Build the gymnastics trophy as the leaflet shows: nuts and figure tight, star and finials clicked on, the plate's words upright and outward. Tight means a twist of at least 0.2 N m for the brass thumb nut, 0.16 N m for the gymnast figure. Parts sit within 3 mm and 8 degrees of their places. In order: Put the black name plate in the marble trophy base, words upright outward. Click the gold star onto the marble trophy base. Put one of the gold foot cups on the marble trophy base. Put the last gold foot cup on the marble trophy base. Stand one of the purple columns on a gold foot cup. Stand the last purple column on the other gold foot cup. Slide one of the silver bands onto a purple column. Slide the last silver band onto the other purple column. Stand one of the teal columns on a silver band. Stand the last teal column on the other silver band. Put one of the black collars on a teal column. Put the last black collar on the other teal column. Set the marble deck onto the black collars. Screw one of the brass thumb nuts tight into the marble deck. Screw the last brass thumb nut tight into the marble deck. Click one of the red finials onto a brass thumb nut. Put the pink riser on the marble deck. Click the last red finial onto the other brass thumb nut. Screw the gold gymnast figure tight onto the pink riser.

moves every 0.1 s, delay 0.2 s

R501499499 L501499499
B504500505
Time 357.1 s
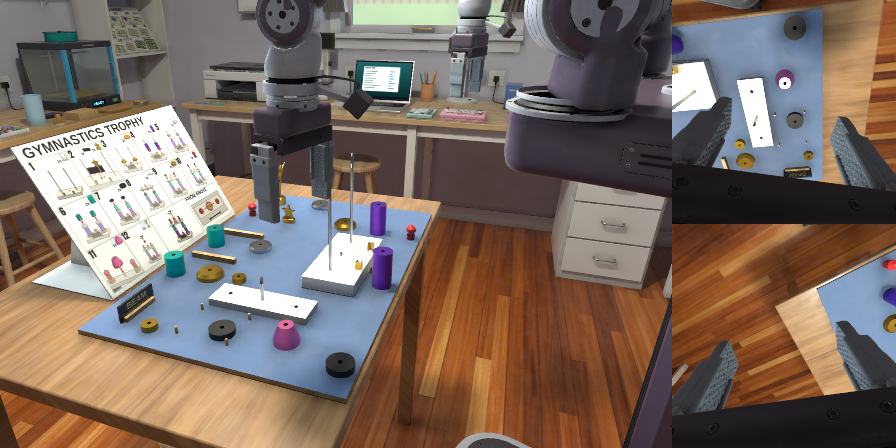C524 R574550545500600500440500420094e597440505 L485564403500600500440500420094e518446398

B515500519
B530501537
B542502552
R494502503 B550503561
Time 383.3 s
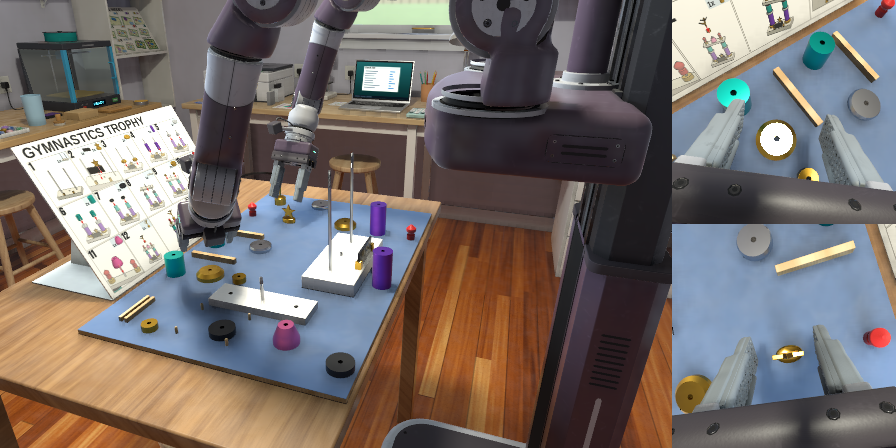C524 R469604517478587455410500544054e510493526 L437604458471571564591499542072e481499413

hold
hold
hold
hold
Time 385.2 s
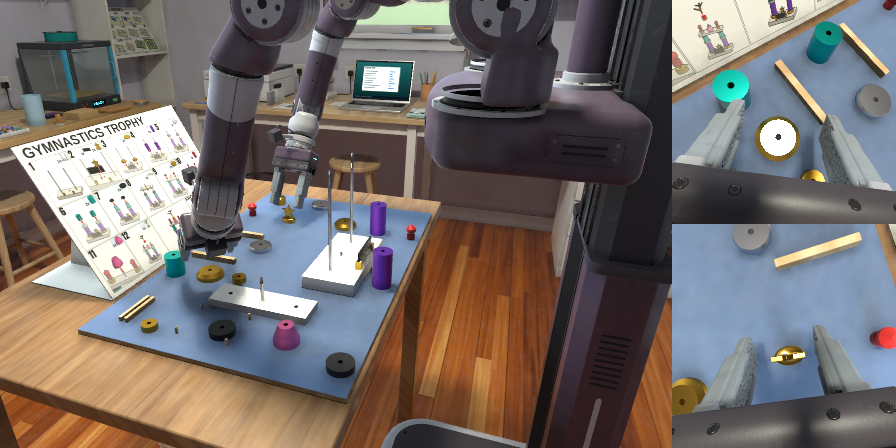C524 R469609517478586455410500544054e509497527 L437607458470571564591500542072e481502413

R501512500
R501510499
R501509500500500500500
R501507500
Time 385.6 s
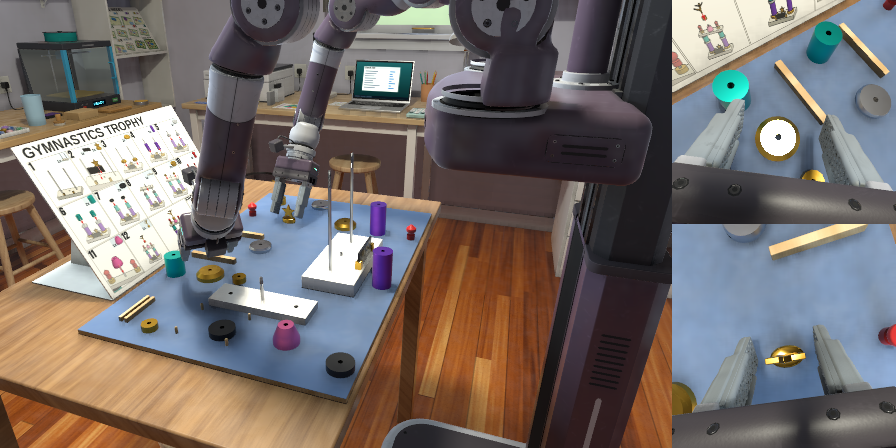C524 R469615517477587455411500545054e509503527 L437607458470571564591500542072e481502413

hold
R500500499
hold
hold
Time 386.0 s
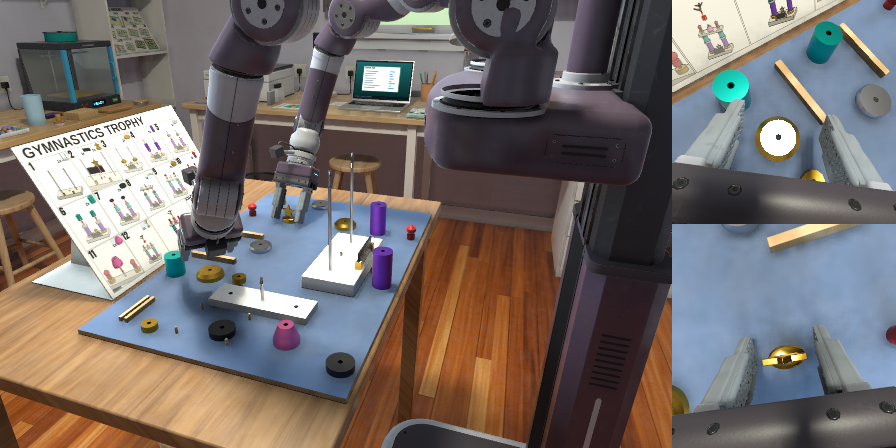C524 R469618517477587455411500545054e509506527 L437607458470571564591500542072e481502413

R501499500500500500460
R501499500500500500460
R501499500500500500460
R501499499500500500490
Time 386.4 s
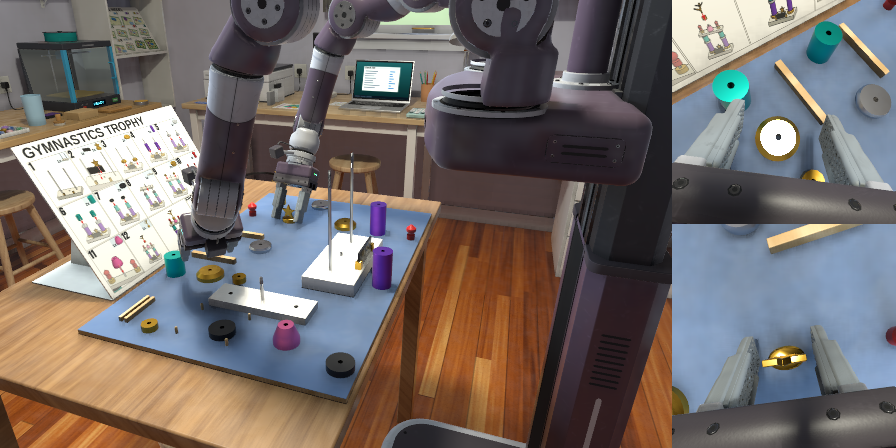C524 R469618517478587455411500545036e509506527 L437607458470571564591500542072e481502413

R501499499500500500490
R501499500500500500490
R501499500
hold
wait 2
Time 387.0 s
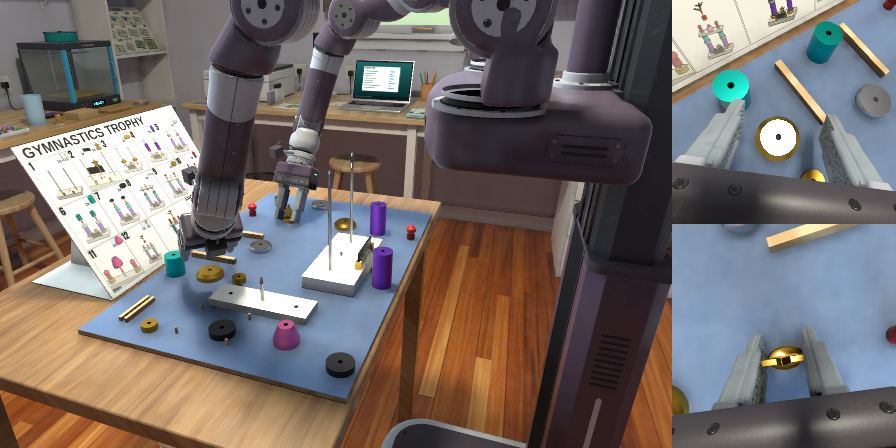C524 R469618517478587455411500545035e509506527 L437607458470571564591500542072e481502413

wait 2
R501498499
R501496499
R501493499
R501488500
R501484499
R500478499
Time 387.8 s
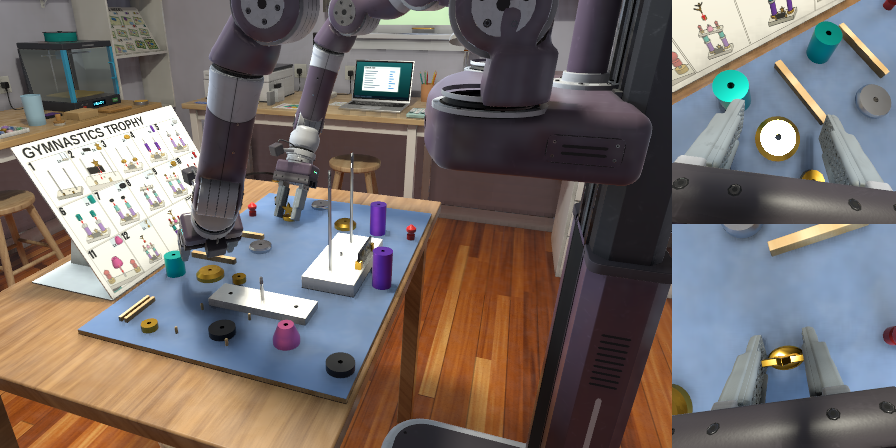C524 R469617517478587455411500545035e509505527 L437607458470571564591500542072e481502413

R501474498500499500500
R501473496500497500500
R502476492500494500500
R503482488500490500500
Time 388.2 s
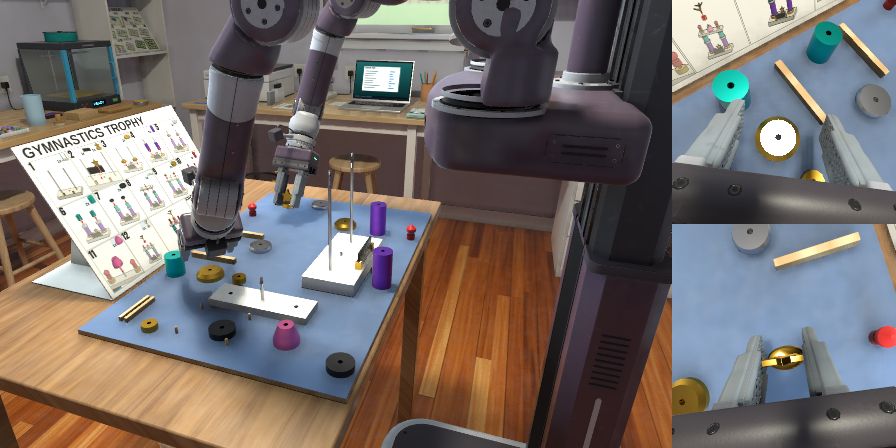C524 R469608517477587456411500545035e509497526 L437607458470571564591500542072e481502413

R504488484500486500500
R505494481499483499500
R506496480499482499500
R506497479500482500500
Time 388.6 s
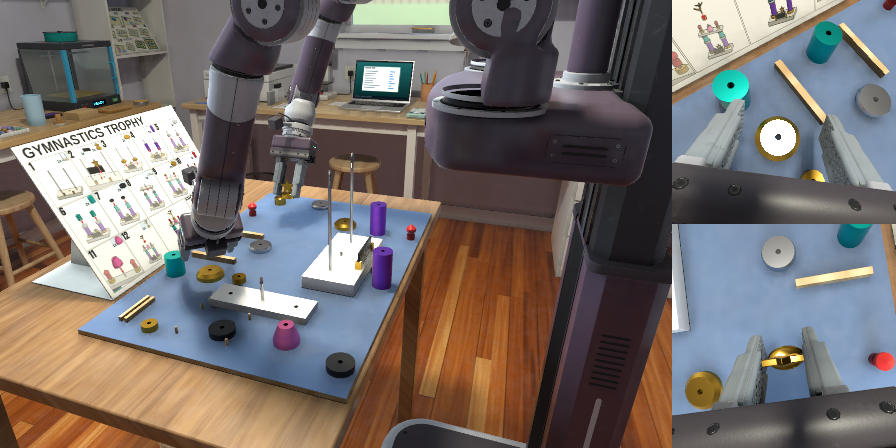C524 R470601511485587453404499529035e509490523 L437607458470571564591500542072e481502413

R506496479500482500500
R505496480500482500500
R505497481500482500500
R505498481500482500500
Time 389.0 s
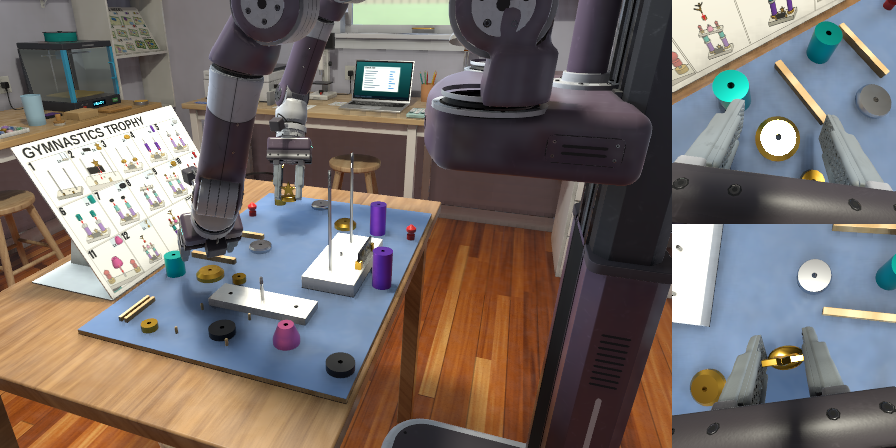C524 R472599503499587450400500503035e506489518 L437607458470571564591500542072e481502413

R505497480500482500500
R505496480500482500500
R505496481500482500500
R505496482499482500500
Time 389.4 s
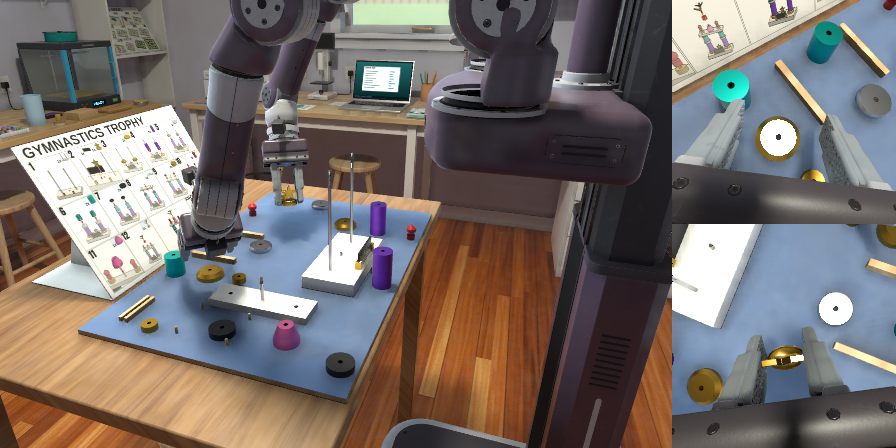C524 R474599495511587452403500477035e503490512 L437607458470571564591500542072e481502413

R505496482499482500500
R506496482500482500500
R507496482500483500500
R508498482500483500500
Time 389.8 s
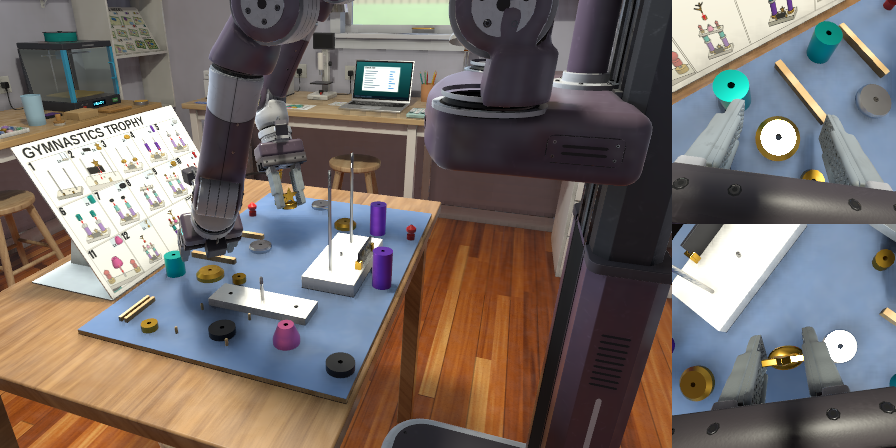C524 R475597487524587456412500452035e500490505 L437607458470571564591500542072e481502413

R509500483500482500500
R512502483500482499500
R514503484500482499500
R515504484500482500500
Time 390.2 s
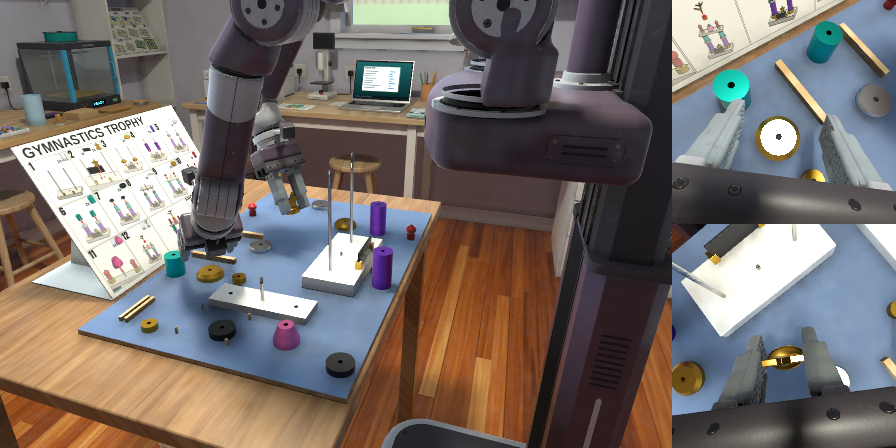C524 R478597481533587463426500433035e499490497 L437607458470571564591500542072e481502413

R516504483500482500500
R517503483500483500500
R517503485500484500500
R517503487500487500500
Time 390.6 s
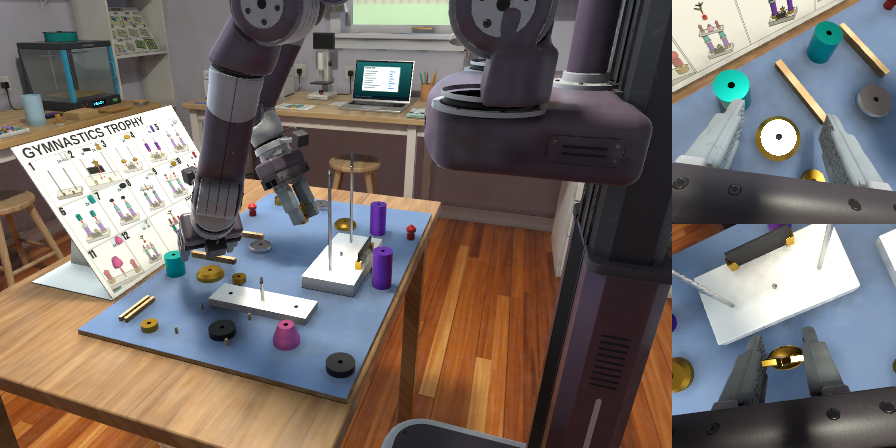C524 R484599474542587473446500416035e498491488 L437607458470571564591500542072e481502413

R518504488499490500500
R518505490499494500500
R519505492500497500500
R520505494
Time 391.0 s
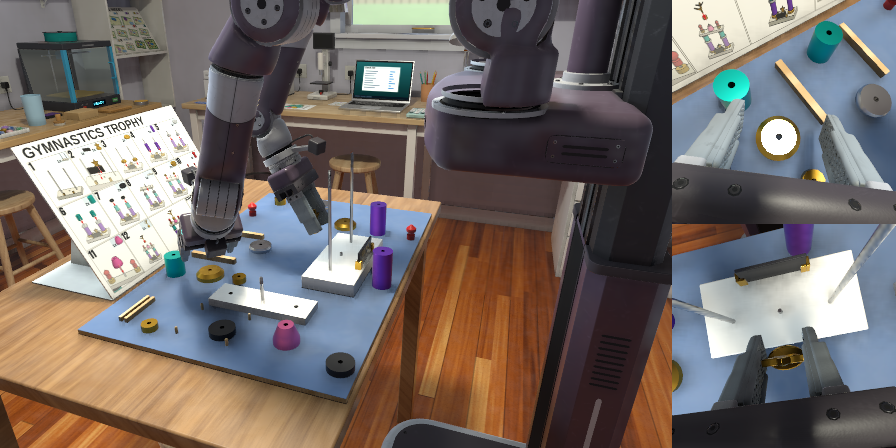C524 R491601468547587482463500407035e499491481 L437607458470571564591500542072e481502413

R520506495
R517506495
R514507496
R511508497
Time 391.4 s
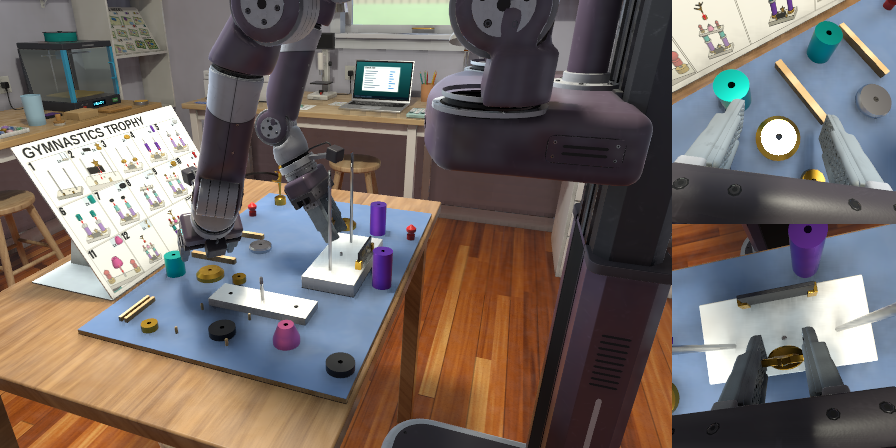C524 R499604464547587483466500406035e500490478 L437607458470571564591500542072e481502413

R508508498
R505507499
R503505500
hold
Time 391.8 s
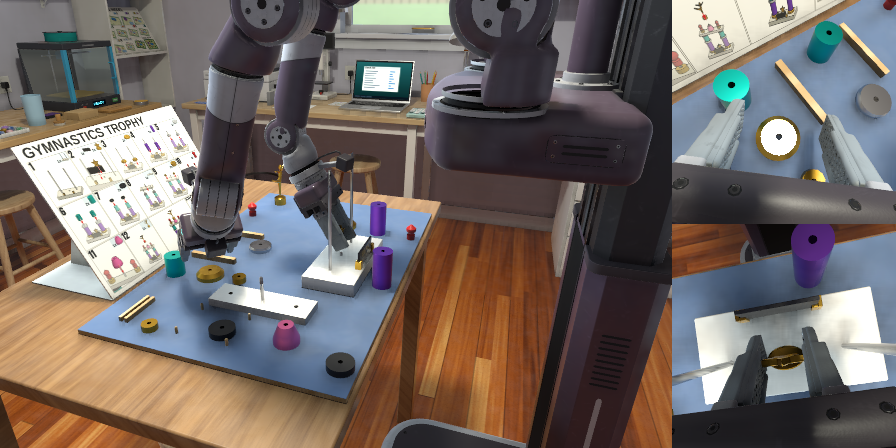C524 R503607463547586483466500406035e500492476 L437607458470571564591500542072e481502413

R501501501
hold
hold
hold
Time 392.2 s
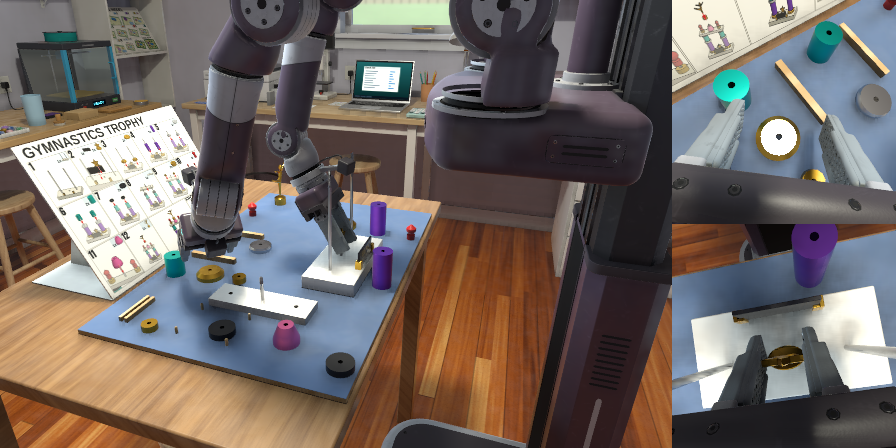C524 R504608463547587483466500406035e500493476 L437607458470571564591500542072e481502413

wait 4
R502500501
hold
R501501502
R501501501
R501502501
R501502501
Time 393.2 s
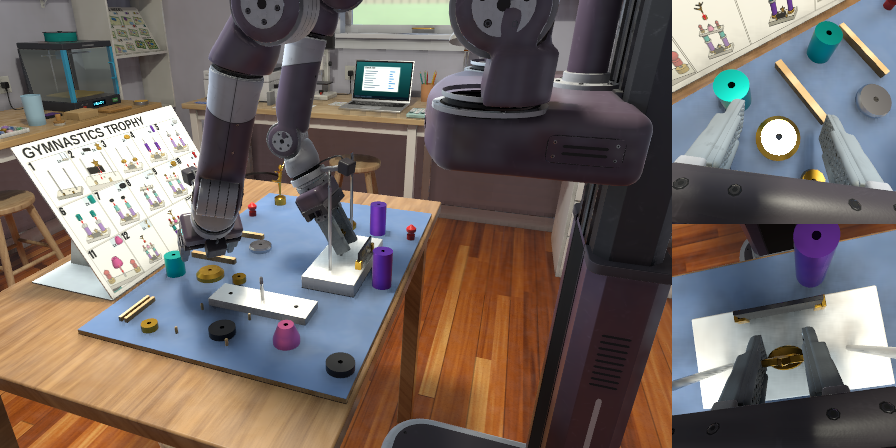C524 R504609463547587483466500406035e500494476 L437607458470571564591500542072e481502413

R501502501
R501502500
R501502500
R501503500
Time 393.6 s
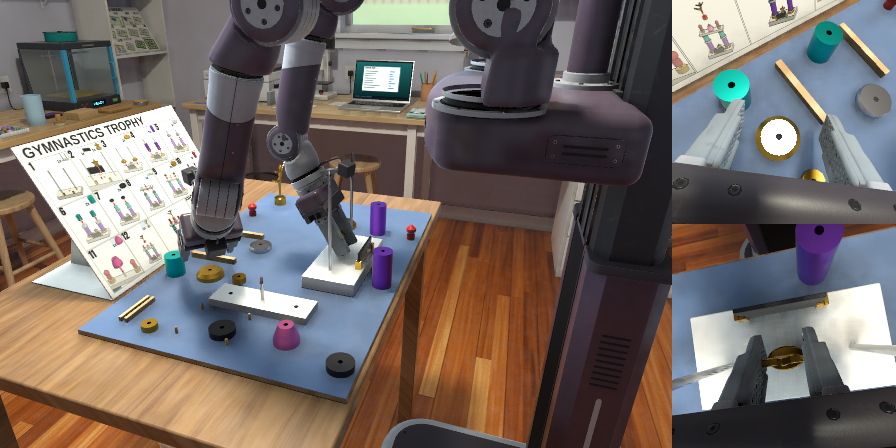C524 R504610464547587483466500406035e500495477 L437607458470571564591500542072e481502413

R501504500
R501505500
hold
R502502501
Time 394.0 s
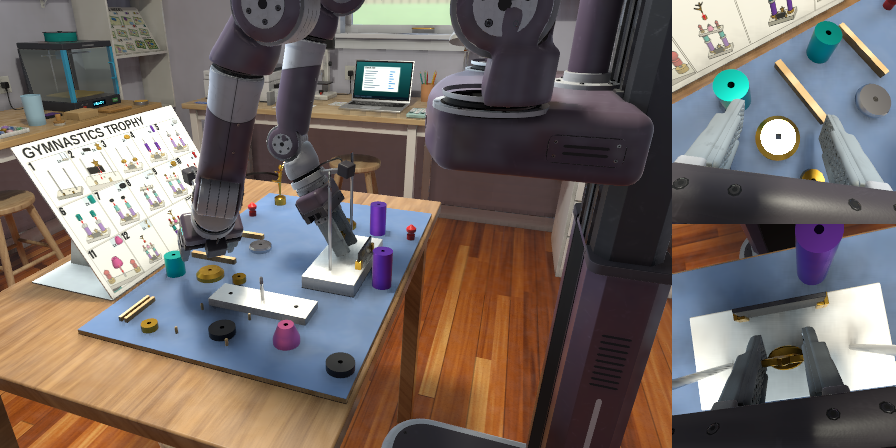C524 R504610464547586483466500406035e500495477 L437607458470571564591500542072e481503413

hold
hold
hold
R502500501
hold
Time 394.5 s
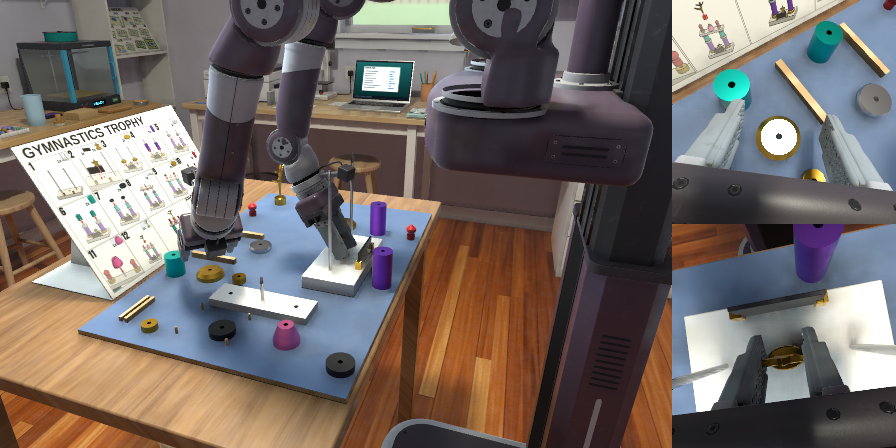C524 R503612463547587483466500406035e499496476 L437607457470571564591500542072e481502413

R502501501
R502502500
hold
R502503500
hold
R502504501
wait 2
R502503501
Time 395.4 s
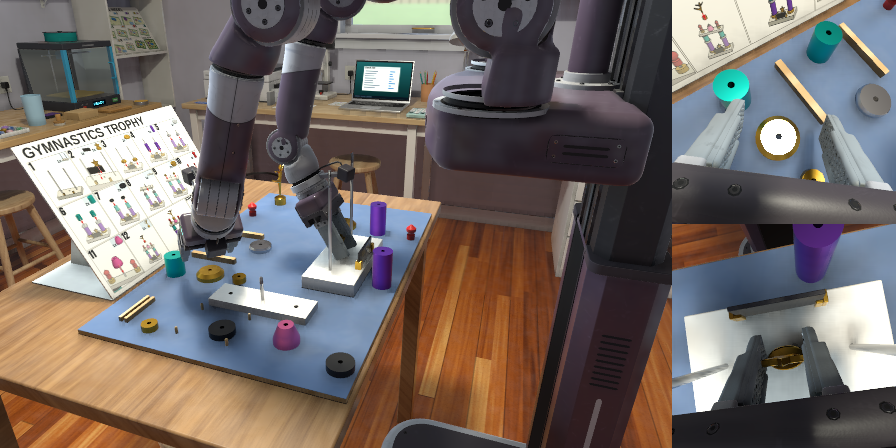C524 R503612463547587483466500406035e499497476 L437607458470571564591500542072e481503413

hold
R502501501
R502500501
R502499501
hold
R502498501
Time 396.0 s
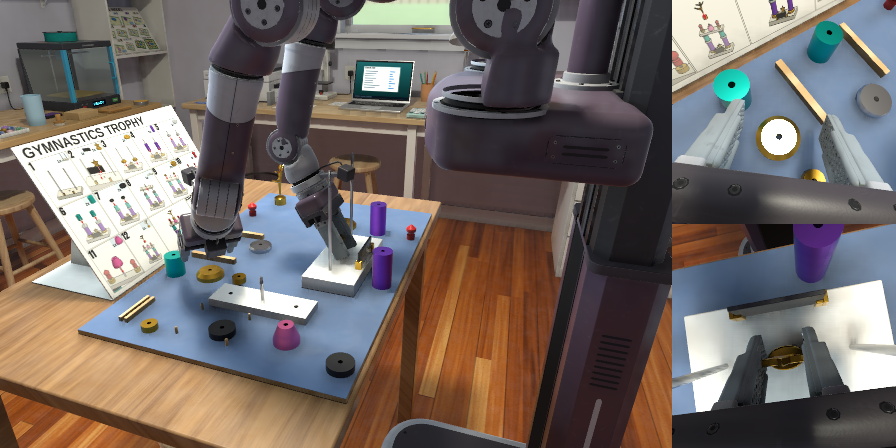C524 R503612463547587483466500406035e499497477 L437607458470571564591500542072e481503413

hold
hold
hold
R502500501500500500509
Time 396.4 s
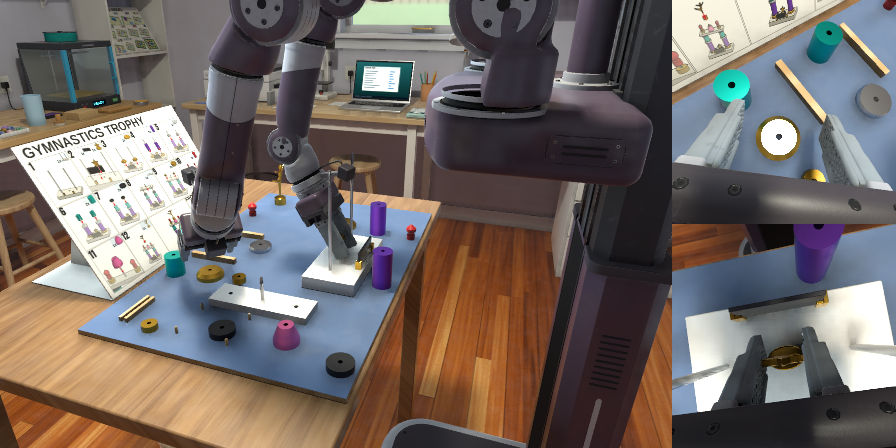C524 R504611464547587483466500406035e499496476 L437607458470571564591500542072e481502413

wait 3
R501499500
hold
R501498500
hold
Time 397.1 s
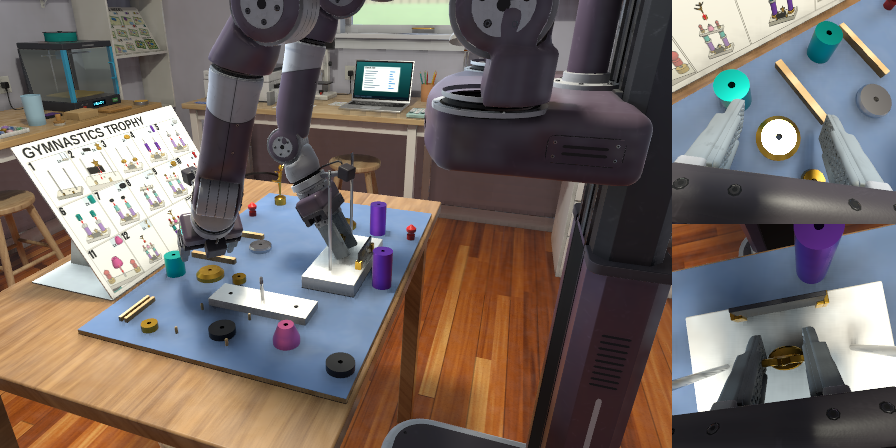C524 R504611463547587483466500406035e499496477 L437607458470571564591500542072e481502413

R501498500
R501497501
hold
R500498501
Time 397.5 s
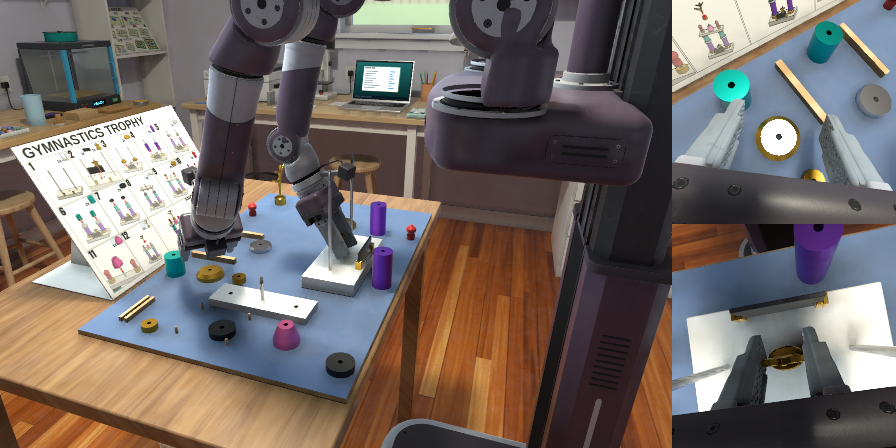C524 R504611463547587483466500406035e500496476 L437607458470571564591500542072e481502413

hold
hold
hold
R501498500500500500490
hold
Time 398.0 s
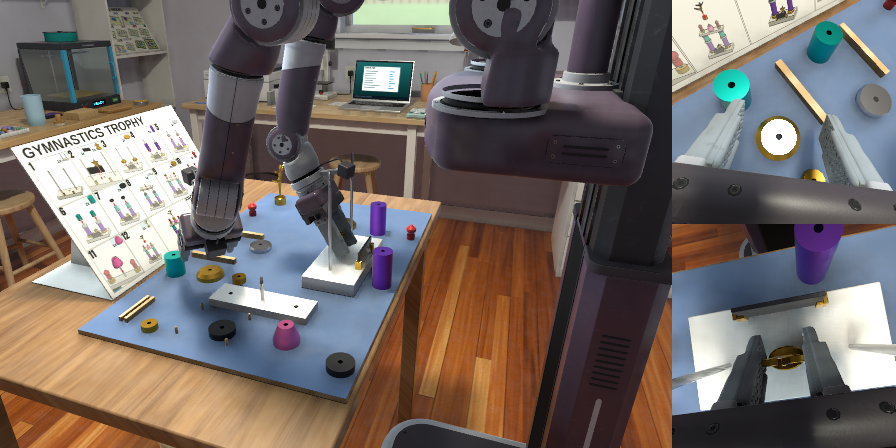C524 R504610464547587483466500406035e500495477 L437607458470571564591500542072e481502413

R501497500
R501496500
hold
R501499500
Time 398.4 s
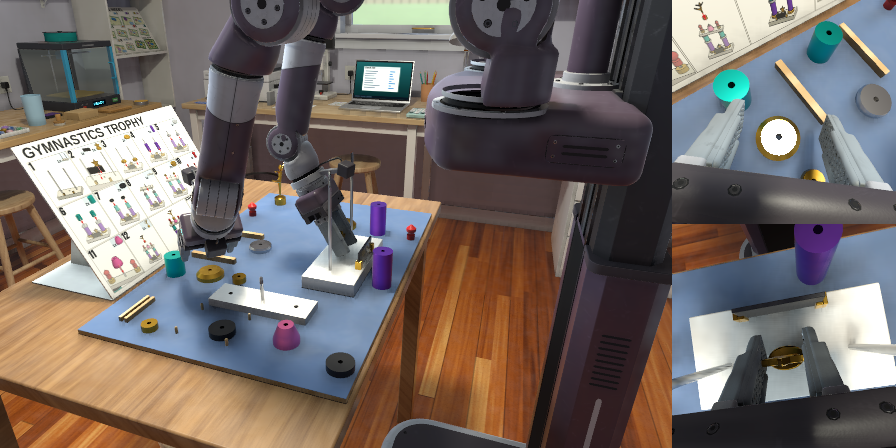C524 R504610464547586483466500406035e500495477 L437607458470571564591500542072e481502413

R501502500
R501503500
R501503500
R501503501
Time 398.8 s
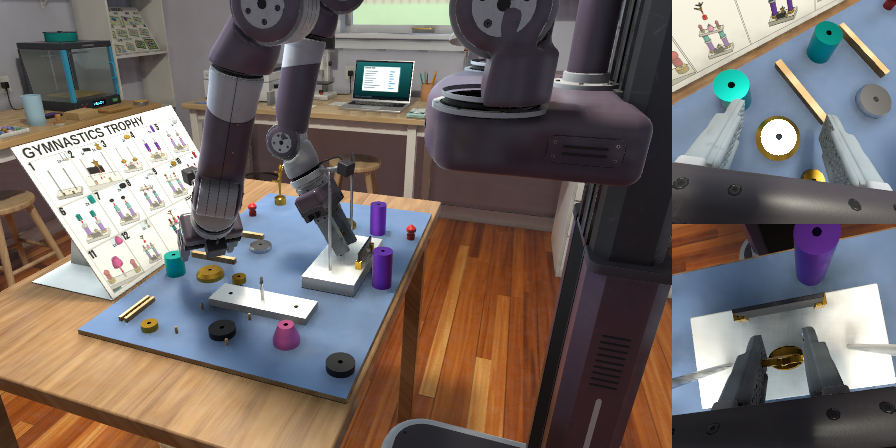C524 R504610463547586483466500406035e500495476 L437607458470571564591500542072e481502413

R501503501
R501503500
R501503500
R501503500
